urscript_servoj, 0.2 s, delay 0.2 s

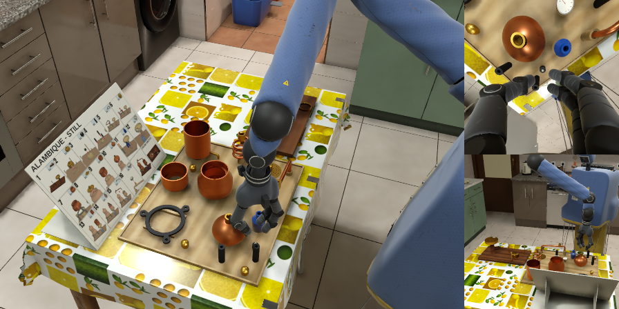R joints 118 -6 -110 120 -57 14 -35, 460 212 107, 0 0 -100, -34 -94 0, 24, tips 0 -24 177, 15 22 178, -15 22 178. Torso joints 580. Base. Camera -27 792 1046, 52 -53 -67, -71 -71 0
servoj([2.0637, -0.1026, -1.9245, 2.0952, -0.9869, 0.2361, -0.6194])
rq_move(215)
set_thumb([0.000, -0.024, 0.177])
set_index([0.015, 0.022, 0.178])
set_middle([-0.015, 0.022, 0.178])
set_torso([0.580])
set_base([0.000, 0.000, 0.0000])

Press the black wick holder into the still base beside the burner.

servoj([2.0507, -0.1107, -1.9322, 2.0921, -0.9838, 0.2206, -0.6175])
set_thumb([0.000, -0.024, 0.176])
set_index([0.015, 0.023, 0.178])
set_middle([-0.015, 0.023, 0.177])
set_base([0.000, 0.000, 0.0002])
